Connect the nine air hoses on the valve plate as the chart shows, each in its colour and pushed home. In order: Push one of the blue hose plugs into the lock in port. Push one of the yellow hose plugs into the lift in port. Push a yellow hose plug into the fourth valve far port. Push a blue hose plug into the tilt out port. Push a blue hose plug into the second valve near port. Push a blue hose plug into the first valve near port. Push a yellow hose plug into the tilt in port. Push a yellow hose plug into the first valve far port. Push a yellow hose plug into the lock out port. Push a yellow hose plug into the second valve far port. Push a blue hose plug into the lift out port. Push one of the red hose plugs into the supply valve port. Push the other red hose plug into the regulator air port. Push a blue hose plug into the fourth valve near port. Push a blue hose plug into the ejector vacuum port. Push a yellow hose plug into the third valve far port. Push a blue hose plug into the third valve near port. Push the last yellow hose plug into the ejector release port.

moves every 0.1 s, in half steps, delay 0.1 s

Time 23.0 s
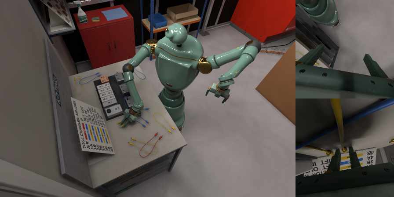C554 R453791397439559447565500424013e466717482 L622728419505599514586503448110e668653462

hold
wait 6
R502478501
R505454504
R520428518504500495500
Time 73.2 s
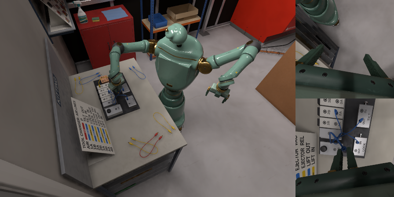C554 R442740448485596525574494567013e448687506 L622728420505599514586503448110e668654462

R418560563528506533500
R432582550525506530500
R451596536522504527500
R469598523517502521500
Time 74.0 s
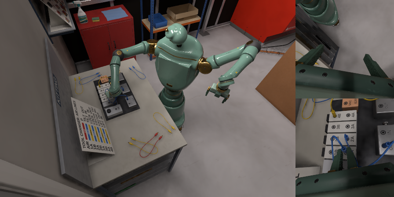C554 R423771462460577550579501561013e447702502 L622728419505599514586503448110e668654462

R501516502
hold
hold
R500498500
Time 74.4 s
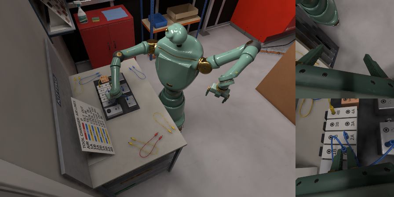C554 R423773462460577550579502561013e447703502 L622728420505599514586503448110e668654462

R500500500
R498504501502500501500
R497510503503500503500
R498510501
R500510500
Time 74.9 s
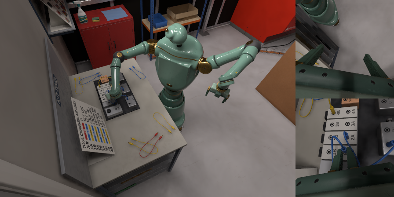C554 R423775462459576551579501561013e447704502 L622728420505599514586503448110e668654462

R500510500
R499512502
R499512502
hold
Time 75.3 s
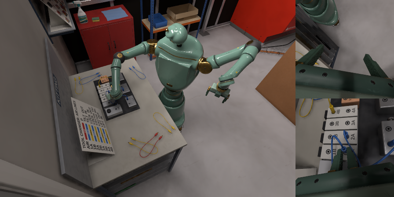C554 R423776462458575551579502561013e448705501 L623728420505599513586503448110e668654462

hold
R499504502
R499496502
R500494500
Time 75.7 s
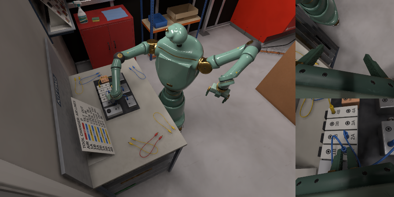C554 R423776462458575551579502561013e448705500 L623728420505599514586503448110e668654462

R502494499
R502498499
R501502498
R500508500
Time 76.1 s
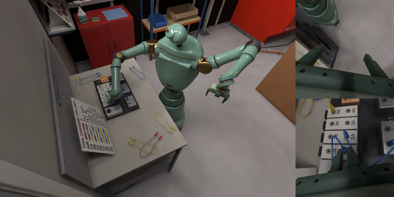C554 R423775462459576551579502561013e447704501 L623728420505599514586503448110e668654462

R500512500
hold
hold
hold
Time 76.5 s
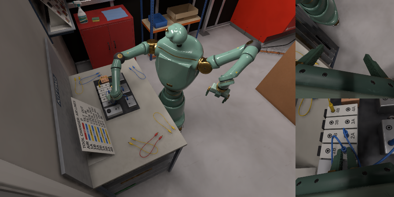C554 R423777462459576551579502561013e448705500 L622728420505599513586503448110e668654462

R499512502
R499520502
R500522500
R500524500
R499520502
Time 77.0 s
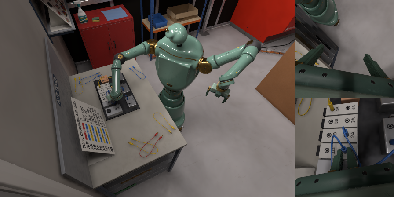C554 R423779462458575551579502561013e448707500 L623728420505599513586503448110e668654462

R499516502
R499512502
R499506502
R499504502
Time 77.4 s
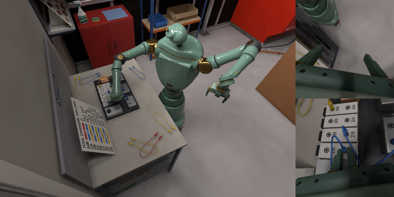C554 R423779462458575552579502561013e448707499 L623728420505599514586503448110e668654462

hold
hold
R499502502
R499498502498500499515
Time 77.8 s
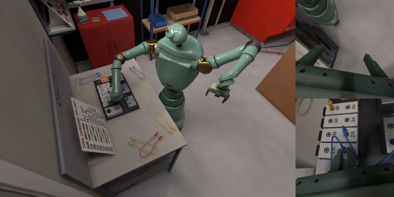C554 R423779462459575551579502561013e448707500 L623728420505599514586503448110e668654462

R499498502498500499514
hold
R500498500
hold
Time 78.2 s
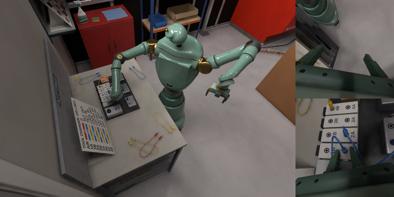C554 R423779462459576551579502561027e448707500 L622728420505599514586503448110e668654462

hold
hold
R509482490e504498495
R518462480
R527430470
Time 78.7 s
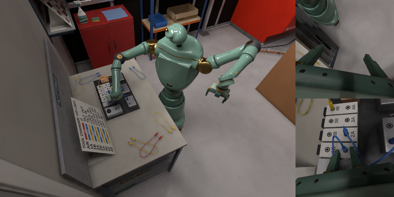C554 R424776460459576550579502561027e448706500 L622728420505599514586503448110e668654462

R534404468501500498505
R542388468493500494500
R552392469487500488500
R574416458481498480500
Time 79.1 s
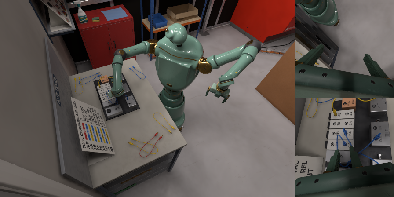C554 R431757453461579548579502561027e452695497 L622728419505599514586503448110e668654462

R596448445476498475505
R609482437472500474497e505514489
R614508434469500471500e500538485
R614524434467498470500
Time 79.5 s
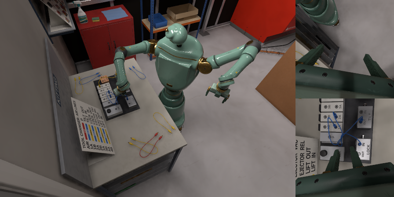C554 R451748442475591532578500562029e454689496 L623728420505599514586503448110e668654462

R611526435465498468500
R613530436463500467500
R612530433461500467500
R612530433461498467500
